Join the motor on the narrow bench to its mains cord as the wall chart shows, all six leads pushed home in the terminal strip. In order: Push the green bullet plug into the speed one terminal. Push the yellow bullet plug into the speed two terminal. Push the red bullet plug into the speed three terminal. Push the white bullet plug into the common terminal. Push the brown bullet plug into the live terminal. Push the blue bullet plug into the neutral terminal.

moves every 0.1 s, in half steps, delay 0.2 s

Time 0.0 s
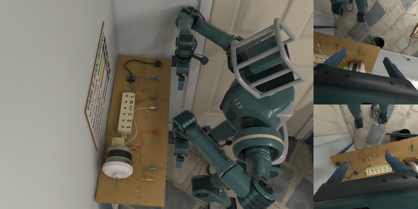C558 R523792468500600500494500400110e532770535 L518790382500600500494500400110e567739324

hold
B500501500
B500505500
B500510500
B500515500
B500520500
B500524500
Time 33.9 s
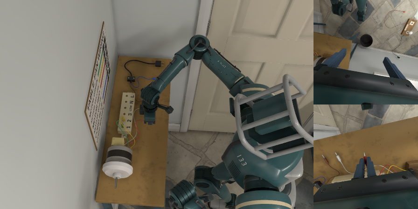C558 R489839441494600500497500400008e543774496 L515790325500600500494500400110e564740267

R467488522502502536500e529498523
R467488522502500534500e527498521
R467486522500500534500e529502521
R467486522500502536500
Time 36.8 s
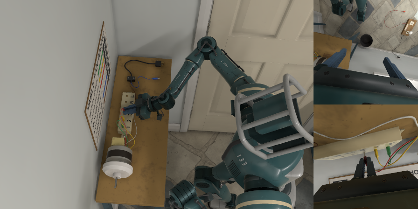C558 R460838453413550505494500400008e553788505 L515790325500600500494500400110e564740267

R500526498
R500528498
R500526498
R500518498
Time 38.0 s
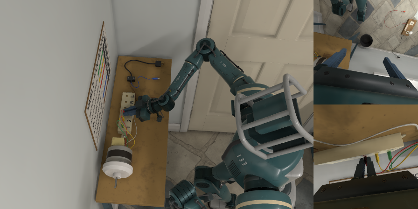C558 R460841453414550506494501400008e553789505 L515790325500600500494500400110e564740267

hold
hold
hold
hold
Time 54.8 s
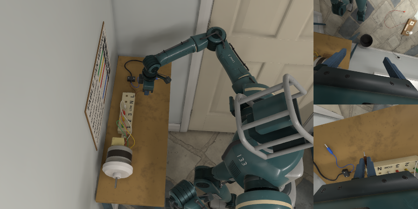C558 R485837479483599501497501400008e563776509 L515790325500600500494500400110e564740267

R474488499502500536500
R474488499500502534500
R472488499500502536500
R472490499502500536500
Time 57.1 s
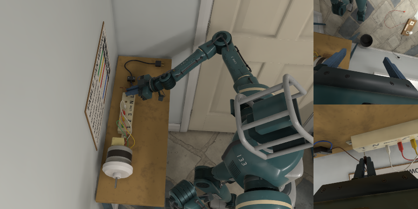C558 R462837479414550505494500400008e571786513 L515790325500600500494500400110e564740267

R500518500
R502524502
R502526502
R502528500
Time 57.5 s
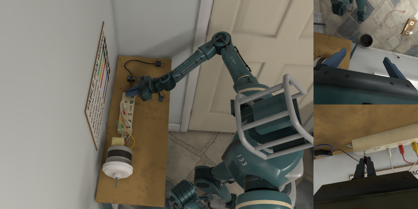C558 R462840479413549505494500400008e570787513 L515790325500600500494500400110e564740267

hold
hold
R500510502
R500504502
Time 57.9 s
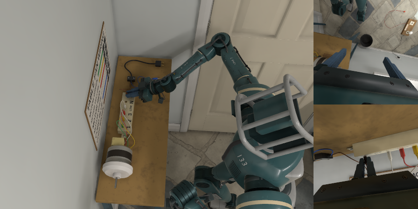C558 R462841479412548505494500400008e570788513 L515790325500600500494500400110e564740267

R500500502
R500498502
hold
hold
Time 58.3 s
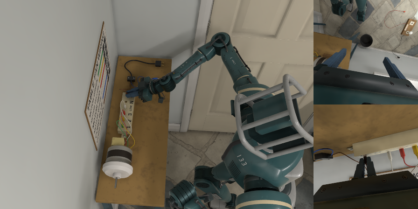C558 R462841479414550505494500400008e570788513 L515790325500600500494500400110e564740267

hold
R500498500500500500515
R500500500
hold
R500502500
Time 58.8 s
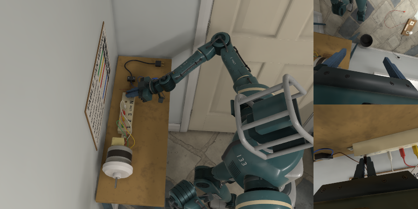C558 R462841479414550505494500400012e570788513 L515790325500600500494500400110e564740267

hold
hold
hold
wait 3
R500500498
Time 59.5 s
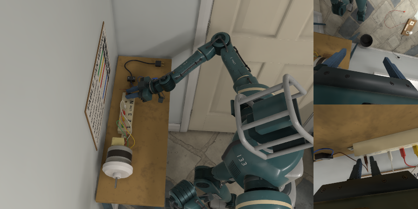C558 R462841479414550505494500400023e570788513 L515790325500600500494500400110e564740267

hold
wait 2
R514492501500500492505
R530482499501500482500
R538478504501498472500
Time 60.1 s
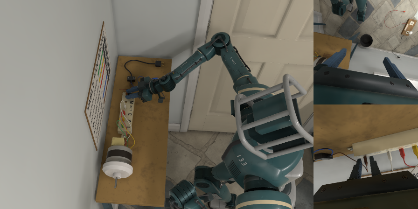C558 R463841479415552505495500400023e571787513 L515790325500600500494500400110e564740267

R538482508502496466500
R531488516502496464500
R525494521502496462500e498474498
R521498525500498462500
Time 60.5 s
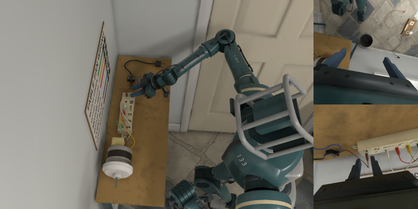C558 R471837480427568504496502400028e575783514 L515790325500600500494500400110e564740267

R519498527500498462500
R521500527502496462500
R521498525502496462500
R521498525502498462500
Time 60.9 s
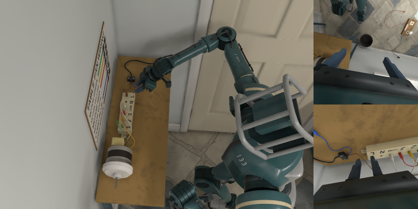C558 R475836486449586503500503400028e572778513 L515790325500600500494500400110e564740267

R519498525502498464500
R521498527500496464500
R523498527500496464500
R521498527502498462500
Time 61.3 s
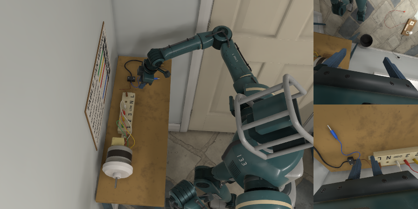C558 R480836491475597503503504400028e565775510 L515790325500600500494500400110e564740267

R519500527502498462500e457484476
R519502529502496464500e455486474
R519504529502496464500
R521508529502498462500
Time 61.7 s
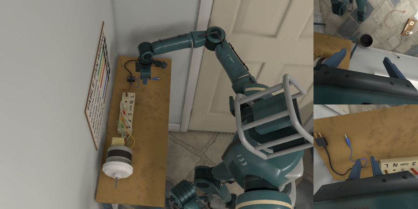C558 R485836497503600502507502400028e556772505 L515790325500600500494500400110e564740267

R521510529502498462500
R522514531502496464500
R522516531502496466500
R519512525503498472500
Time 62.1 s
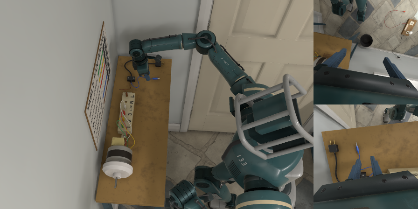C558 R489837504531595503509501400028e545775498 L515790325500600500494500400110e564740267

R513508517503498480500
R507506510501498488500
R504504506
hold
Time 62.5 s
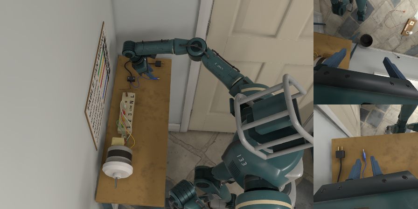C558 R493840509549587505511499401028e539778493 L515790325500600500494500400110e564740267

hold
hold
R508514502502502500493
R514528505500506498500
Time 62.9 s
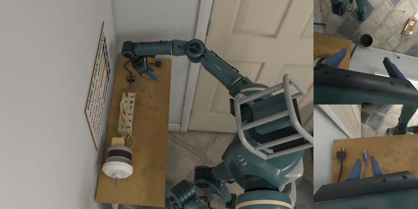C558 R493840509549587505512499401028e539778493 L515790325500600500494500400110e564740267

R516538507500506500500
R512540507500504500500
R508536502e498512500
R502528500e494506496
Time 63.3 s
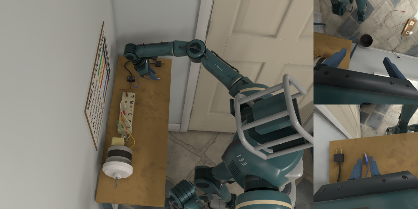C558 R497847510550586504508500400021e541782495 L515790325500600500494500400110e564740267

R500514500
hold
R500502500
R500502500500500500478
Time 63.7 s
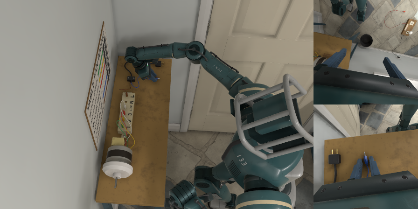C558 R497851510550586504508500400021e540783495 L515790325500600500494500400110e564740267

hold
hold
hold
hold
hold
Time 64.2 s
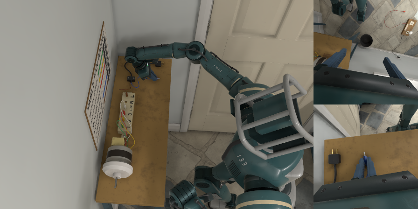C558 R497851510550586504508500400008e540783495 L515790325500600500494500400110e564740267

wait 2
R500492496500502510500
R498482492499502518500
R497468486501502526500
R495462480500502532500
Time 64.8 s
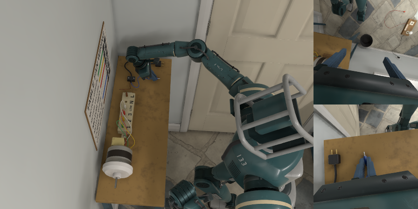C558 R496849509542591503507500400008e544780498 L515790325500600500494500400110e564740267

R491464476498502534500
R487470473498502534500
R480478465498502534500
R474484459498502536500
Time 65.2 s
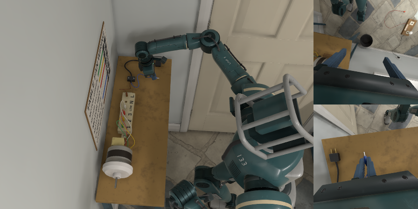C558 R494841503517599503505502400008e557775507 L515790325500600500494500400110e564740267

R472486457500504536500
R472488455500504536500
R470488452498502534500e524498509
R468486452498502534500e520498507
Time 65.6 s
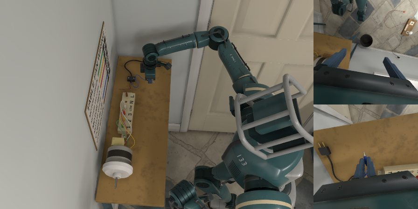C558 R489839495493600503502503400008e565776510 L515790325500600500494500400110e564740267

R470488454498502536500e520500507
R472488455500502536500e516508507
R472486455500502536500e514510507
R472488457498502534500e510506504
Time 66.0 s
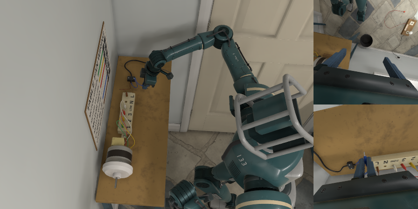C558 R482836484467594503500503400008e569776512 L515790325500600500494500400110e564740267

R470490456498502534500e504504502
R468490458500502536500e498504500
R466492462500502536500
R465496470500502536500
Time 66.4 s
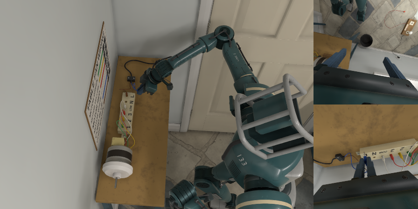C558 R475833475443582504497502400008e570777512 L515790325500600500494500400110e564740267

R463498482498502536500
R462500492498502536500
R466504496500502534500
R470506497501500530500
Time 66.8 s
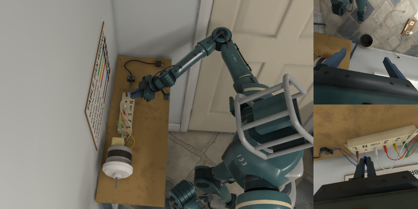C558 R467833470423564504495501400008e568780512 L515790325500600500494500400110e564740267

R478516499501500520500
R488524501499500512500
R494516502
R498506502
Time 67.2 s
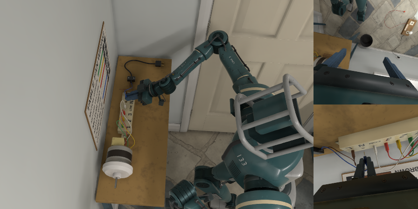C558 R462836470414551505495500400008e566785511 L515790325500600500494500400110e564740267

hold
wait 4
R500504500
R500506500
R500510502
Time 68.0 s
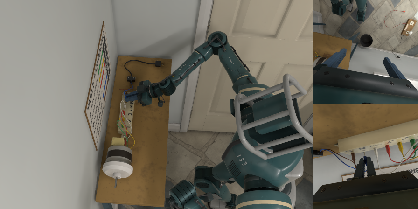C558 R462837470414550505495500400008e566785511 L515790325500600500494500400110e564740267

R500512502
R500516500
R500524500
R500528500
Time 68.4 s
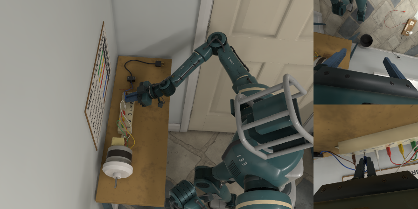C558 R462839470414550504495500400009e565786511 L515790325500600500494500400110e564740267

R502528500
Re492500500
R502518500500500496500
R502512500
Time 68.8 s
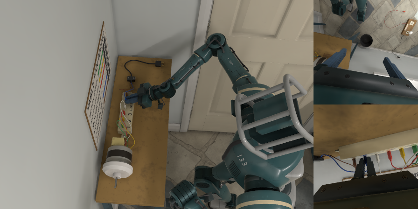C558 R462841470413548505495500400008e565787511 L515790325500600500494500400110e564740267

R502504500
R500500500
R500498500
R500496500
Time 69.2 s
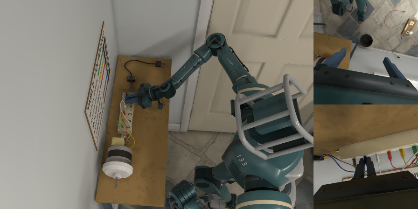C558 R462841470413549505495500400008e565787511 L515790325500600500494500400110e564740267

hold
hold
R500498500500500500515
R500500500
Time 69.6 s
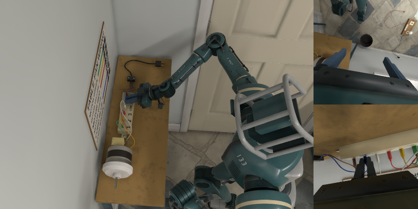C558 R462841470414550505495500400008e565786511 L515790325500600500494500400110e564740267

R500502500
hold
hold
hold
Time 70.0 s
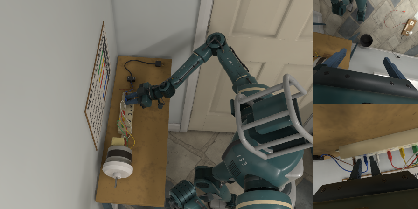C558 R462841470414550505495500400023e565786511 L515790325500600500494500400110e564740267

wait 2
R522488499
R544472494500500500540
R561460485500500496540
R571458473500500492540
R574454464499502488540
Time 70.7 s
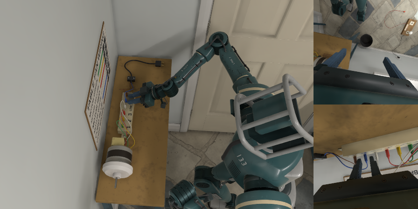C558 R468837469414551505495500400027e572786513 L515790325500600500494500400110e564740267

R572452458499500484540
R560460461501500486540e512482503
R548470470500500490540e506482500
R525484483500500494540e500494500
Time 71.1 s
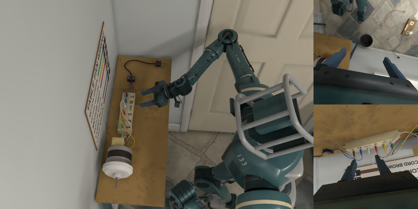C558 R484827461419559504495500400063e578783515 L515790325500600500494500400110e564740267

R506496494500500496533e500496502
R500502500
hold
hold
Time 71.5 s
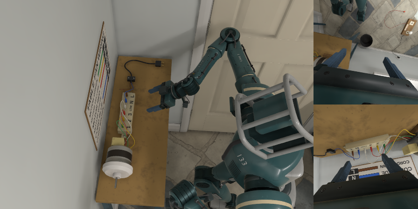C558 R489824458421562505494501400099e578782515 L515790325500600500494500400110e564740267

hold
hold
hold
hold
